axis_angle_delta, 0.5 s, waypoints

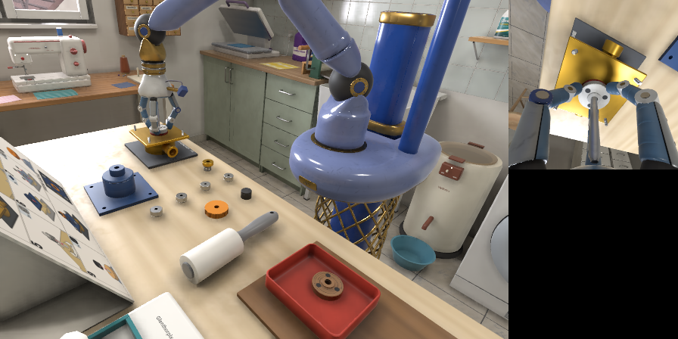R 447 -346 81, 0 0 -100, 99 -11 0, 43, tips 0 -27 147, 26 16 146, -27 16 147. Base. Camera 801 448 410, -60 -64 -48, -75 65 6

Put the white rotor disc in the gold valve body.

position: 0.0 0.0 -0.2; gripper: 3.6; thumb: 0.0 0.1 0.0; index: -0.1 0.0 0.0; middle: 0.2 -0.1 -0.1
base: 0.0 0.0 0.0
